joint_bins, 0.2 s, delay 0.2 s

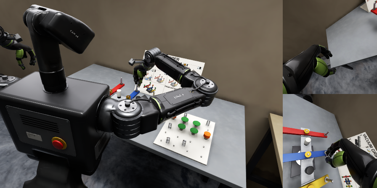R joints 94 50 -82 107 85 -65 18, 499 -135 181, 0 -1 -100, 75 66 -1, 9, tips 15 35 124, 24 59 125, 6 61 125, -10 42 56, -22 42 51. L joints 85 104 -52 124 96 -83 23, 328 422 265, 0 0 -100, -100 0 0, 42, tips 15 -19 124, 23 -76 125, 6 -76 125, -10 -40 66, -21 -39 59. Torso joints 406. Base. Camera -358 -343 660, 83 18 -53, 25 -97 6

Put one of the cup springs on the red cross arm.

135 98 124 91 140 130 105 0 128 128 128 128 128 128 128 128 128 128 128 128 128 128 128 129 127 130 127 129 126 128 113 128 128 128 128 128 128 128 128 128 128 128 128 128 128 128 126 128 128 128
